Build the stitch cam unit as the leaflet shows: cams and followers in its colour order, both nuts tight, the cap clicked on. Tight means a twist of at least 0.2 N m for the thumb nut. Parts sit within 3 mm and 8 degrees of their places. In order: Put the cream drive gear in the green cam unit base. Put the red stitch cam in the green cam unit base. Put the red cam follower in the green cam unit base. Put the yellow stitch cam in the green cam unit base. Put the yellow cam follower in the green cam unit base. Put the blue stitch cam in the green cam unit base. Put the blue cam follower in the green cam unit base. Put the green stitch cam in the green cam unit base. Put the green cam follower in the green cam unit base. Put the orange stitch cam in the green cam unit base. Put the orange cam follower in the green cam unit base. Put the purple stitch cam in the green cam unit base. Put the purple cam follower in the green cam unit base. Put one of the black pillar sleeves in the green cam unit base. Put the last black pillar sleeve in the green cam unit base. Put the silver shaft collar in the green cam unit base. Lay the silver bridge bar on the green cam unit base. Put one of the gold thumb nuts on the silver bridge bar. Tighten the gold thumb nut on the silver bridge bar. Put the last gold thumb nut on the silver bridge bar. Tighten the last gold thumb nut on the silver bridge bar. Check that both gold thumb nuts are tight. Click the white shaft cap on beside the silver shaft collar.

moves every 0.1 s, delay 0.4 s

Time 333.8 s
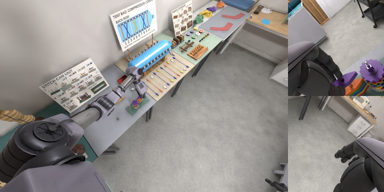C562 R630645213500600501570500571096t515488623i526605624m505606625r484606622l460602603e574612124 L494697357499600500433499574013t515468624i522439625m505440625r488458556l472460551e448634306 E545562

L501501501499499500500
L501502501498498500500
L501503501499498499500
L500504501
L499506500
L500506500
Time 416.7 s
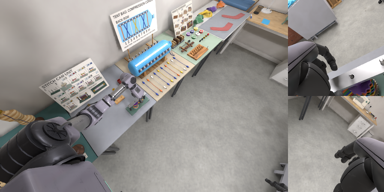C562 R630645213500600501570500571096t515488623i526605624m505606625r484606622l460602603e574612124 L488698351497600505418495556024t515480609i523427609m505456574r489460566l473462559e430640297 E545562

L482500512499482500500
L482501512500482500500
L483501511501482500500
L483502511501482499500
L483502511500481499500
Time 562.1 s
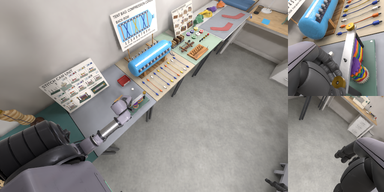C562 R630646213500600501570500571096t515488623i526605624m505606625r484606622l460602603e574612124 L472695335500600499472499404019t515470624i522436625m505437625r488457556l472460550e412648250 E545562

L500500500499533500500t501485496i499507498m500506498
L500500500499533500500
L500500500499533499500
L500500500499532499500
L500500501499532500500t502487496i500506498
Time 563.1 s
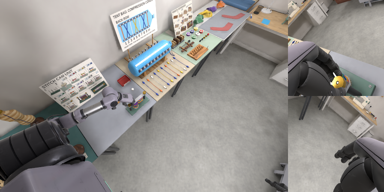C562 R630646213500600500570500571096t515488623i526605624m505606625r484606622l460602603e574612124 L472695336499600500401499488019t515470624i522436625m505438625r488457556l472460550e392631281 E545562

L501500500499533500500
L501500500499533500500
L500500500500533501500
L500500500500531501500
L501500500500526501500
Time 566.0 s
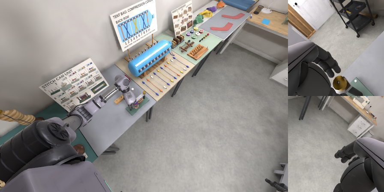C562 R630645213500600501570500571096t515488623i526605624m505606625r484606622l460602603e574612124 L473695336499600500446499584041t515481624i523425625m505425625r489460565l473462559e417639294 E545562

L500500499500456499500
L500500499501456499500
L501500500501456499500
L501500499501456499500
L500500499501456499500
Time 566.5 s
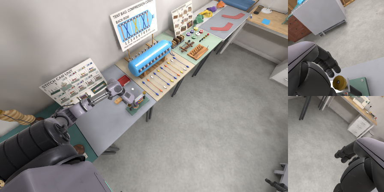C562 R630645213500600501570500571096t515488623i526605624m505606625r484606622l460602603e574612124 L473695336498600499406498535041t515481624i523425625m505425625r489460566l473462559e398633289 E545562

L500500499501456500500
L500500500501455500500
L500500500501455500500
L500499500501456501500
L501499500501455501500
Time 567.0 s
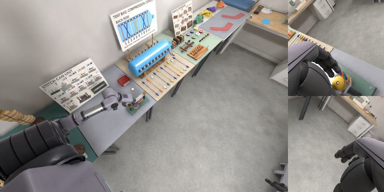C562 R630646213500600501570500571096t515488623i526605624m505606625r484606622l460602603e574612124 L472695336500600499409499459041t515481624i523425625m505425625r489460566l473462559e392635272 E545562

L501500500500456501500
L500500499500456501500
L500500500501455501500
L501500500501455501500
L501501500500456501500
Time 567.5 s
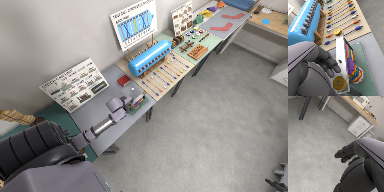C562 R630646213500600501570500571096t515488623i526605624m505606625r484606622l460602603e574612124 L472695336501600499464499407041t515481624i523425625m505425625r489460566l473462559e410647251 E545562

L500500500500456501500
L500500500500456501500
L500499500500457501500
L501499500499464501500
L501500500499474501500
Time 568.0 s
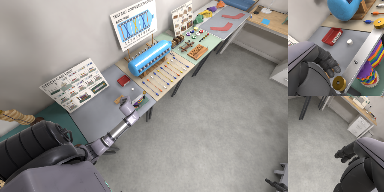C562 R630646213500600500570500571096t515488623i526605624m505606625r484606622l460602603e574612124 L472695335502600499539499408041t515481624i523425625m505425625r489460566l473462559e433652247 E545562

L500500500499486501500
L500500500500494501500
hold
Lt500498500i500501500m500501500
Lt500495500i500504500m500504500
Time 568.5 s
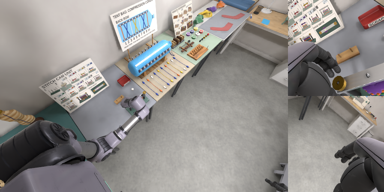C562 R630646213500600501570500571096t515488623i526605624m505606625r484606622l460602603e574612124 L473695335502600500587499451041t515481624i523425625m505425625r489460566l473462559e447653256 E545562

L500501500i500504500
Lt500496500i500504500m500504500
Lt500496500i500504500m500504500
Lt500496500i500504500m500504500
Lt500496500i500504500m500504500
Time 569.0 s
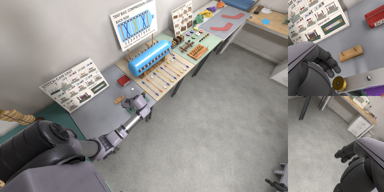C562 R630646213500600501570500571096t515488623i526605624m505606625r484606622l460602603e574612124 L472695335501600500589500455036t515478624i523428625m505428625r489460566l473462559e449653257 E545562

Lt500496500i500504500m500504500
Lt500501500i500504500m500504500
Lt500501500i500505500m500504500
Li500499500m500505500
Lt500496499i500501499m500501499
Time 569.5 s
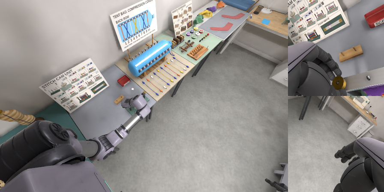C562 R630645213500600501570500571096t515488623i526605624m505606625r484606622l460602603e574612124 L473696335501600500589499455024t515473624i522434625m505434625r489460566l473462559e449653257 E545562

Lt501491498i500503499m500502499r500500498l500500499
Li500504499m500502498r500500497l500500497
Lt501491498i500505499m500504498
Lt501490498i500506499m500505498r500500497l500500498
L500500499500501500500t501489497r500500497l500500498
L500500500500507500500t501488497i499506498m500506498l500500498
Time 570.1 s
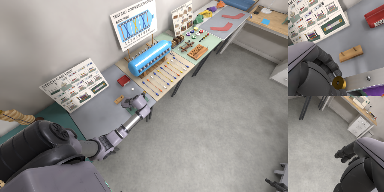C562 R630646213500600501570500571096t515488623i526605624m505606625r484606622l460602603e574612124 L472696335501600500589500455021t515473624i522436625m505437625r489460566l473462559e449653257 E545562

L500500500500514500500i499507498r500500497l500500498
L500500500500522500500t500488497l500499498
L500500499500528500500t500487497m500506498r500499497l500499498
L500499500500532500500l500499498
L500500500500533500500t501486496i499508497m500507497r500499498l500499498
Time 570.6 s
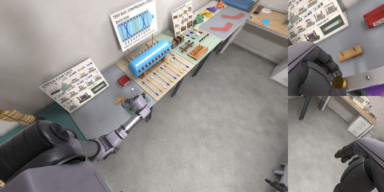C562 R630645213500600501570500571096t515488623i526605624m505606625r484606622l460602603e574612124 L473696335501600500588500452019t515471624i522437625m505437625r489459561l473462555e448653256 E545562

L499500500500534499500t501485495i499509497m500508497r500499499
L499500500500533499500t501484495r500499499l500499499
L499500500500533500500r500499499
L500500500500533500500
L500500500500533499500
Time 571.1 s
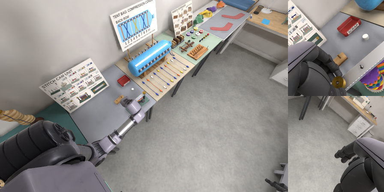C562 R630646213500600501570500571096t515488623i526605624m505606625r484606622l460602603e574612124 L473696335500600499551499414019t515471624i522437625m505437625r488458557l472460551e436653247 E545562

L499499500500533499500
L499499500500533499500
L500500500500532500500
L500500500500533500500
L500500500500533499500
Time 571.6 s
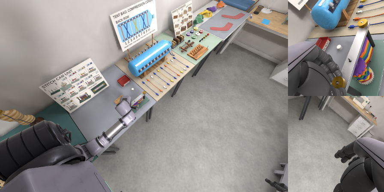C562 R630645213500600501570500571096t515488623i526605624m505606625r484606622l460602603e574612124 L472696336500600499494499400019t515471624i522437625m505437625r488457556l472460551e419650247 E545562

L499500500499533499500
L500500501499533500500
L500500501499533500500
L500499501499533499500
L499499501499532499500
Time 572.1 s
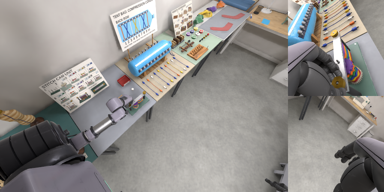C562 R630646213500600501570500571096t515488623i526605624m505606625r484606622l460602603e574612124 L473696336500600500446500416019t515471624i522437625m505437625r488457556l472460551e405645255 E545562

L499500501500533499500
L500500501500533500500
L500499501499533500500
L500499501499534500500
L500499501499533500500
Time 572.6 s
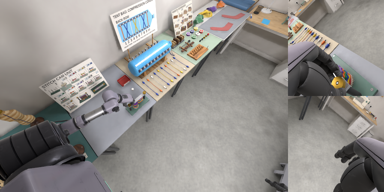C562 R630646213500600501570500571096t515488623i526605624m505606625r484606622l460602603e574612124 L472696336499600499409499460019t515471624i522438625m505438625r488457556l472460551e392635272 E545562

L500499501499533500500
L500499501499533500500
L500499501500533500500
L500499501500533501500
L501499501499533501500
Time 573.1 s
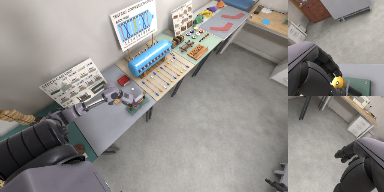C562 R630646213500600500570500571096t515488623i526605624m505606625r484606622l460602603e574612124 L473696336499600500401499517018t515471624i522438625m505438625r488457556l472460551e394631286 E545562

L501499501499532501500
L501499501499527500500
L501499501500519500500t499484495
L501499501500511501500
hold
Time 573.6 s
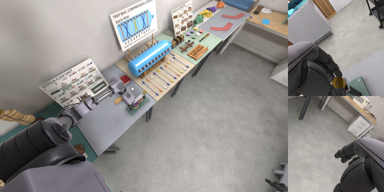C562 R630646213500600500570500571096t515488623i526605624m505606625r484606622l460602603e574612124 L472696336499600500430499572018t515471624i522438625m505438625r488457556l472460551e411637293 E545562

hold
hold
Lt500492498i500504499m500504499
Lt501500500i500501500m500501500
Lt500501500i500499500m500499500
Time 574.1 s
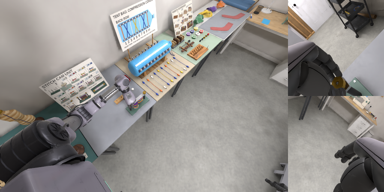C562 R630646213500600501570500571096t515488623i526605624m505606625r484606622l460602603e574612124 L473696336499600501450499586018t515471624i522438625m505438625r488457556l472460551e418639294 E545562

hold
Lt499500500i500499500m500499500
Lt499501500i500499500m500499500
Lt499505500i500495500m500495500
Lt500509500i501490500m500491500r500502505l500501504
Lt500507500i501490500m500491500r500503506l501503505
Li501495500r500502508l501502506
Ll500501504
Lr500500504l500500503
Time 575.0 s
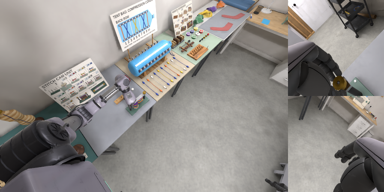C562 R630646213500600501570500571096t515488623i526605624m505606625r484606622l460602603e574612124 L473695336499600501449499586032t515478624i522431625m505431625r488458557l472460552e418639294 E545562

L500500500500495500500l500500502
L500501500500487500500t500499500
L499501500500476500500l500500501
L499500500500466500500
L499500500500459500500
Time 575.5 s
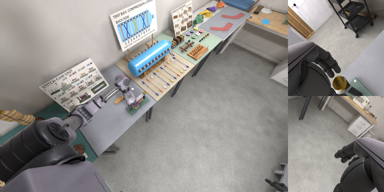C562 R630645213500600501570500571096t515488623i526605624m505606625r484606622l460602603e574612124 L473695336499600500448499585041t515482624i523425625m505426625r489460565l473462559e417639294 E545562

L500500500500457499500
L501500499500456499500
L500500499501456499500
L500500499501456499500
L500500499501456499500
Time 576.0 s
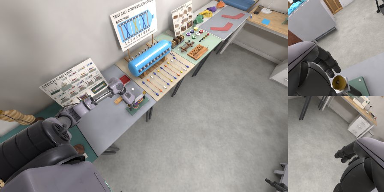C562 R630645213500600501570500571096t515488623i526605624m505606625r484606622l460602603e574612124 L473696336498600500413498549040t515481624i523425625m505426625r489460566l473462559e404635291 E545562

L501499500501456499500
L501500499501456500500
L501500500501456500500
L500501500501455500500
L500500500501456500500
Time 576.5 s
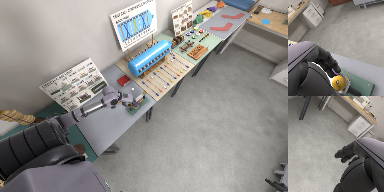C562 R630646213500600501570500571096t515488623i526605624m505606625r484606622l460602603e574612124 L472696336499600498406499466040t515481624i523425625m505426625r489460566l473462560e392634274 E545562

L500500500501455501500
L501500500501456501500
L501500500501456501500
L500500499500456501500
L500499500500456501500
